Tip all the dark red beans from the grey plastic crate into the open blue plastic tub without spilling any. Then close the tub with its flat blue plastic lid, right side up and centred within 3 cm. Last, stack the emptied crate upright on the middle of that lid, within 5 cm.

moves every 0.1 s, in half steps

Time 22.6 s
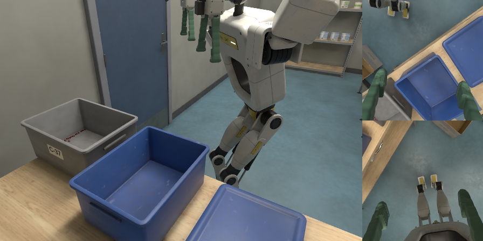C530 R506552535500600500476500597124e509475610 L520549441500600500524500403124e594476436

hold
R500492500 L503492500
R503474500499500501500e514474503 L503474500499500501500e511474509
R507456502500500503500e525452506 L504454501500500503500e517452512
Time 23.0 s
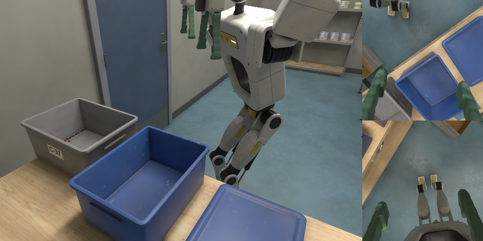C530 R507548535499600500476500597124e511473610 L520545441499600499524500403124e595474437

R507444502500500503500e534440503 L506442503500500503500e517440517
R504448501e535446502 L506446503e510444519
R499454501e534450503 L500456500e504450513
R496466499e528456503 L494468497e497458503
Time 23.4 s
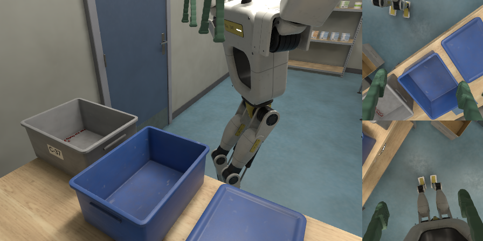C530 R508537536498600500476500597124e519460611 L522534442499600500524500403124e597461441

R492482497500500497500e521462499 L492484497500500497500e489468491
R492500497e510480499 L492500497
Re500496500 L494508497
hold
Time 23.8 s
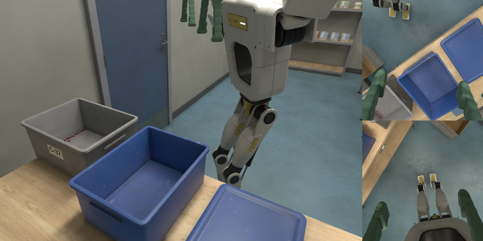C530 R506537535500600500476500597124e521456610 L520534441501600500524500403124e594457440

hold
R501496501500500500500 L503494503500500500500
L504498499500502500500
L504504487499506504500e517500497
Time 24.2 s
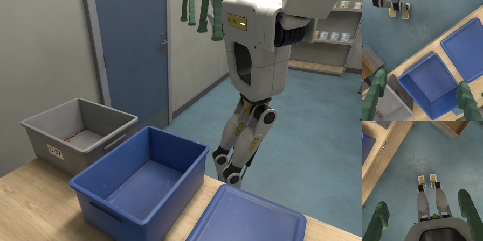C530 R506537535500600500476500597124e522456610 L521534441500600500523500403124e595457440

L508510470500514508500e537502492
L513518451498524513500
L518524432497534517495
L521534415495544524500
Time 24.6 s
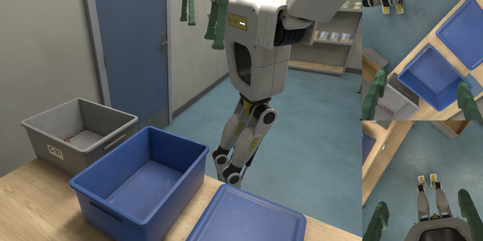C530 R506537535500600500476500597124e522456611 L523538429489599499502500400124e605461434

L521544407494552528492
L515558410491560531500
L508570420487564532497
L495574446485562534500
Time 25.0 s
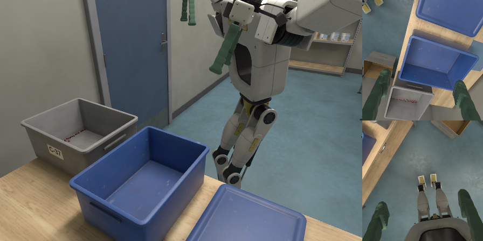C530 R506537535500600500476500597124e522456611 L526552411467594504459489409113e624481418

L485574470485560531497
L475574491481558529500
L460572508480556531500e527600465
L449568528478558532497e517582475
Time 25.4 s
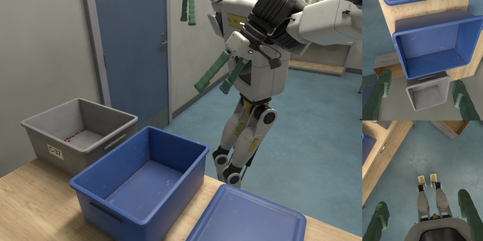C530 R506537535500600500476500597124e522456611 L520568410449585511430466437108e633505407

L439562543475560535500e507564482
L428556561474560539500
L421552579473560541500
L419540592470558541495
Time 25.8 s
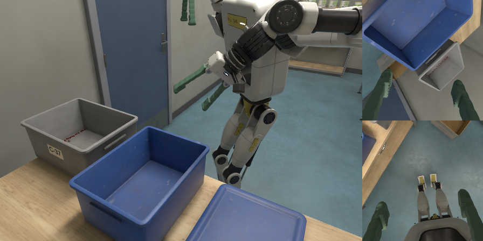C530 R506536535500600500476500597124e522456611 L504580425434572523425437482104e631519403

L425530598468554542500
L431518604468550542497
L432508608468548539500
L431506598467544535497
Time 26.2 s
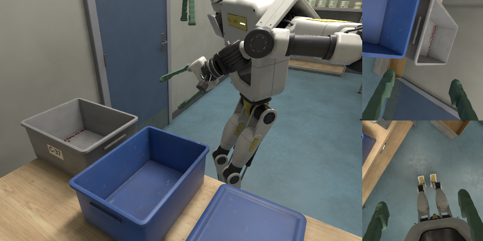C530 R506536535500600500476500597124e522456610 L489583447426558534448418525097e620534398

L428514578468536528500
L424522557469530522497
L415534533467524515500
L408544514465520507496e381572521
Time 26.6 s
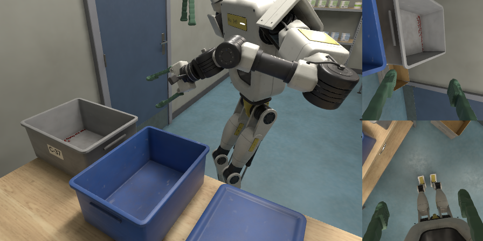C530 R506536535500600500476500597124e522456610 L471590457426556537468422554091e598557398

L399552508462518501500
L394556511458520499497
L395562524452524496500
L398560535448528495495
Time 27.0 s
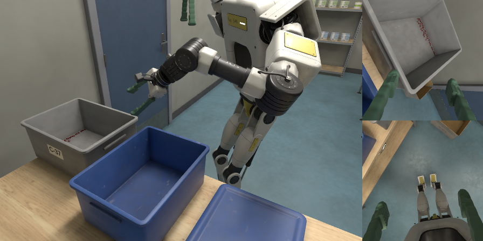C530 R506536535500600500476500597124e522455610 L448602461432567530480445581084e569566407

L406556550445532492500
L414552561441536491496
L424544571438542491500
L435538577439544489497
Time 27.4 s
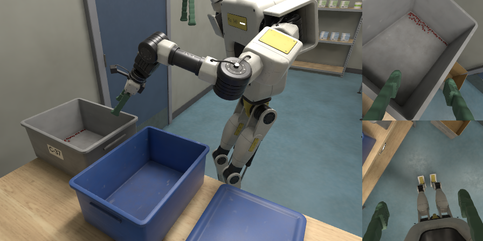C530 R506536535500600500476499597124e522455610 L430612475444581516506485599075e538562425

L449524571444542488500
L464512563451538489500e412440596
L477504551459532492500e435432580
L485500539466524494500e451440567
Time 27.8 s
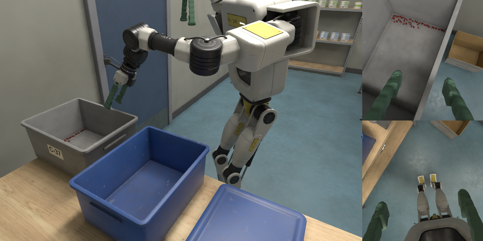C530 R506536535500600500476500597124e522456610 L423615488453588501533517593074e519550445

L490496530476518495500e467456555
L494502523485512496503e477472539
L494498511492506497500
hold
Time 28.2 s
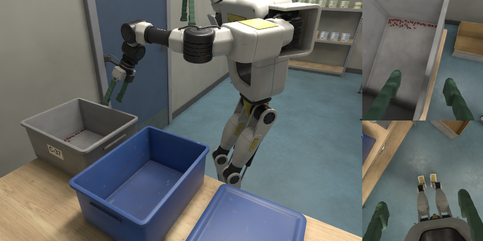C530 R506537535500600500476500597124e522456610 L421615492455589495541525588077e514543454

L500498500500500500495
L501498499
hold
hold
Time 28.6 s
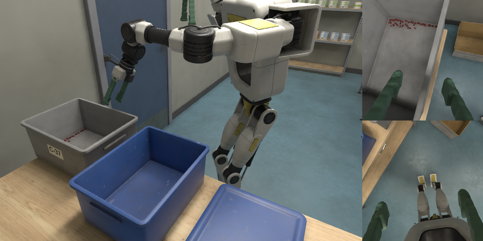C530 R506536535500600500476500597124e522456611 L421614492455589495541525588072e514543454

hold
L493520504
L487540507
L479562510
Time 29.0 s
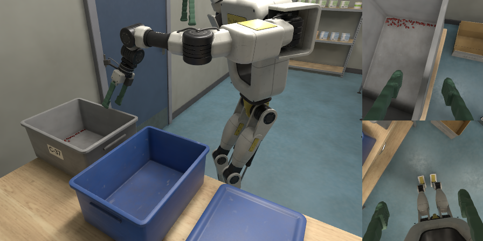C530 R506536535500600500476500597124e522456610 L419620493455589495541525588072e513545456

L472574511
L469582517
L469582517
L472572514
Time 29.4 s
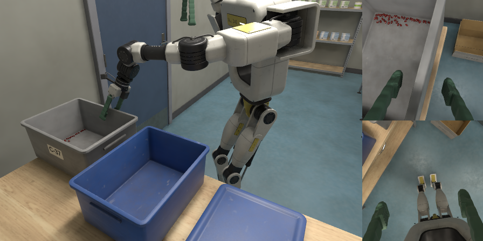C530 R506536535500600500476500597124e522456610 L413638496456590495541525588072e511553465

L477558511
L483544508
L487534507
L493522504
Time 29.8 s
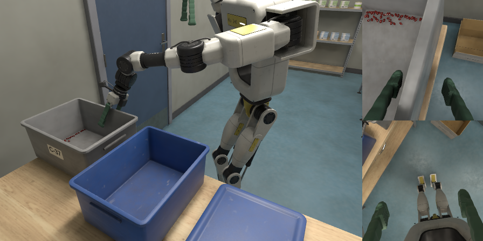C530 R506536535500600500476500597124e522456610 L409647498455589495541525588072e509558474

hold
hold
L500498500500500500460
L500500500500500500460
L500500500500500500460
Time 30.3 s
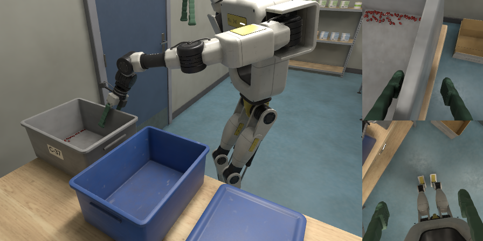C530 R506536535500600500476500597124e522456611 L409647498455589495541525588063e509558474

L500500500500500500460
L500500500500500500460
L500500500500500500465
hold
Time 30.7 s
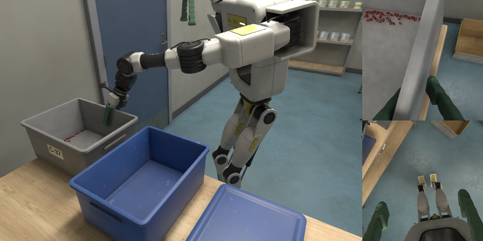C530 R506536535500600500476500597124e522456611 L409647498455589495541525588007e509558474

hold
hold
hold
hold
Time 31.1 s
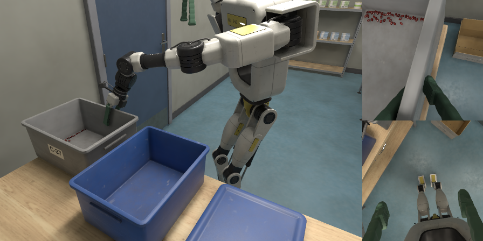C530 R506536535500600500476500597124e522456611 L409647498455589495541525588003e509558474

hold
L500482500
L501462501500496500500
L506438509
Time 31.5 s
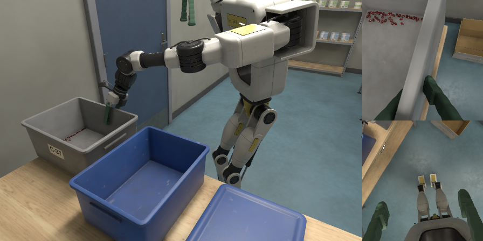C530 R506537535500600500476500597124e522456611 L409644498456590496540524588003e509557473

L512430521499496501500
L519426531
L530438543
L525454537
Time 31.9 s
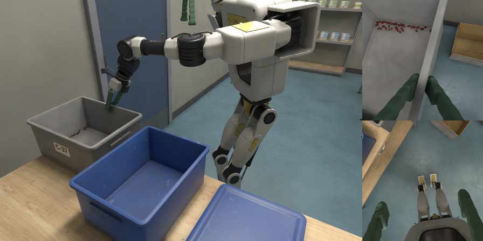C530 R507536535500600500476500597124e522456611 L413630504455589495539525589011e509550470

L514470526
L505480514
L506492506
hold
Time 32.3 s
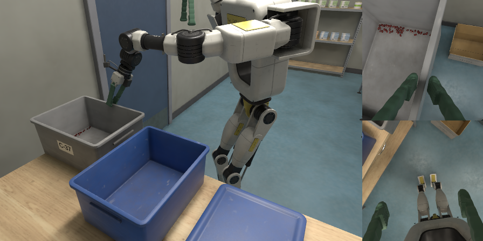C530 R506537535500600500476500597124e522456611 L415625508455589494539525589019e508548471

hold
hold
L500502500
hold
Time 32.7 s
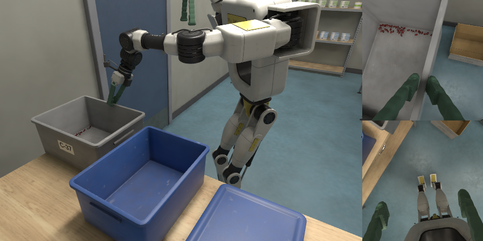C530 R506536535500600500476500597124e522456611 L415625507456589494539525589014e508548471

hold
L501502501500500500540
L501502501500500500540
L501502501500498500540
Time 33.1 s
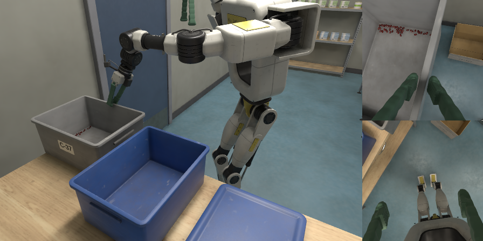C530 R506537535500600500476500597124e522456611 L416625508456589495539525589024e508548471

L500500500500498500540
L499500499500500500534
hold
hold
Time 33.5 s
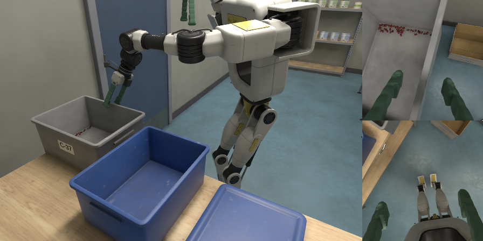C530 R506536535500600500476500597124e522456611 L415625508456589494539525589072e508548471

hold
L503506500
L506520497
L509540492
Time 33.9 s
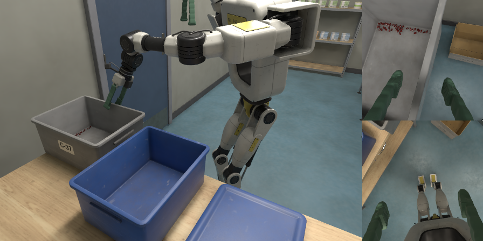C530 R506536535500600500476500597124e522456611 L416628507456589494539525589072e509549470

L512560486
L510570487
L500562497
L491550506
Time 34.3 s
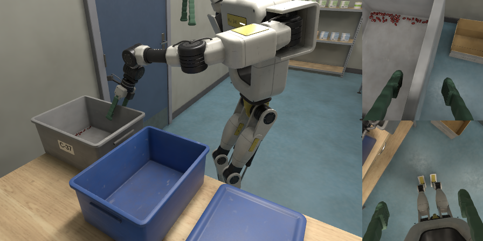C530 R506536535500600500476500597124e522456611 L417642506456589494539525589072e510557469

L490538510
L491528508
L494512503500500503500
hold
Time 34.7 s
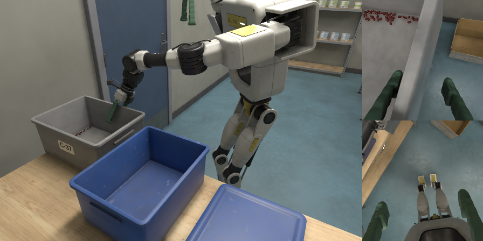C530 R506536535500600500476500597124e522456611 L416647507455589494539525589072e510560473

L500500497
L500500500500500500460
L500500503500500500460
L500500503500500500460
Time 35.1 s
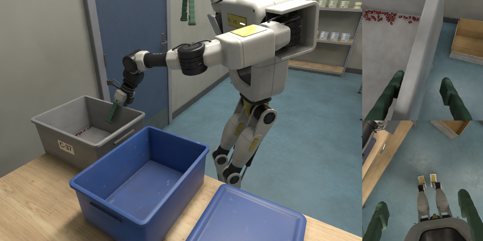C530 R506536535500600500476500597124e522456611 L416647507455589494538525589059e510560472

L500500500500500500460
L500500500500500500460
L500500500500500500461
L500500500
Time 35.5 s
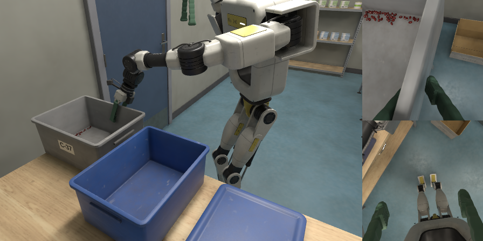C530 R506536535500600500476500597124e522456611 L416647506455589494538526589004e510560472

hold
hold
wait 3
L499486499
L497468494500498500500
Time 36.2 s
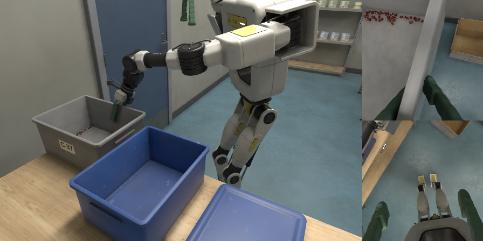C530 R506537535500600500476500597124e522456611 L416647507455589494539525589003e510560472

L493446490500496500500
L494432491
L497420494494496503500
L499418499
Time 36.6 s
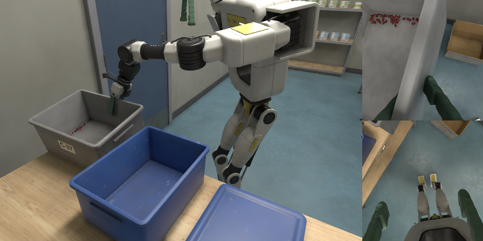C530 R506536535500600500476500597124e522456611 L415635505459591498538519591004e509553470

L499434499
L500456500
L499476499
hold
